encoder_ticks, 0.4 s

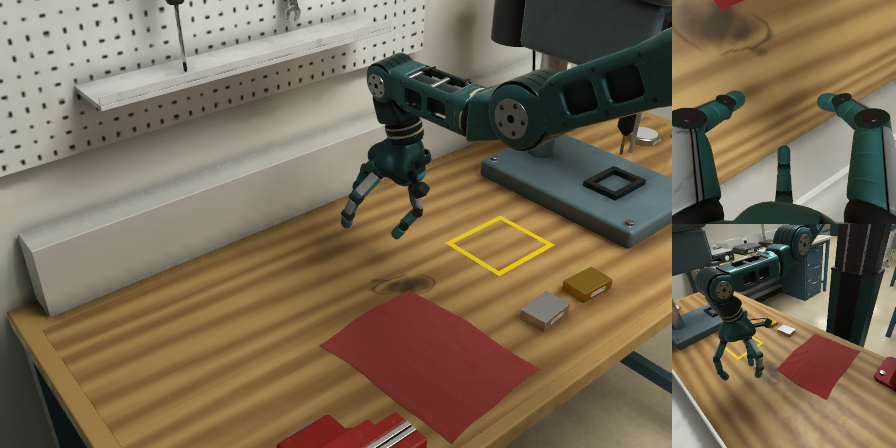R joints -1 49 40 -6 -105 -41, 634 53 96, 26 35 -90, 71 57 42, 93, tips 0 -59 153, 46 26 153, -46 26 153. Torso joints 811. Camera -172 742 760, 66 -51 -54, -62 -79 -1
2032,2610,2508,1985,856,1577,93,0,-59,153,46,26,153,-46,26,153,811

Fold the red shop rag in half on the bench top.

1983,2554,2636,1970,943,1277,62,0,-46,153,29,17,153,-29,17,153,811
